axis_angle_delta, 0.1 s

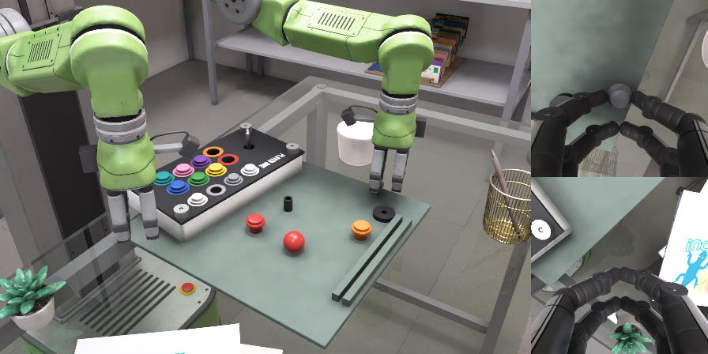R 462 -248 113, -3 -2 -100, 73 -68 -1, 0, tips 18 -4 147, 18 6 147, -18 6 146, -18 -5 146. L 670 151 33, 0 0 -100, -25 97 0, 22, tips 18 18 146, 18 -19 146, -18 -7 142, -18 8 142. Base. Camera 912 -600 551, -47 69 -55, 84 55 -2

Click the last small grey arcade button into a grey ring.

right position: 0.0 0.0 0.0; thumb: 0.0 1.0 -0.5; index: 0.0 -1.5 -0.7; middle: 0.0 -1.3 -0.6; ring: 0.0 1.3 -0.6
left position: 0.1 0.0 0.2; gripper: 0.7; thumb: 0.0 -0.9 -0.3; index: 0.0 1.3 -0.4; middle: 0.0 0.1 0.0; ring: 0.0 -0.1 0.0
base: 0.0 0.0 0.0
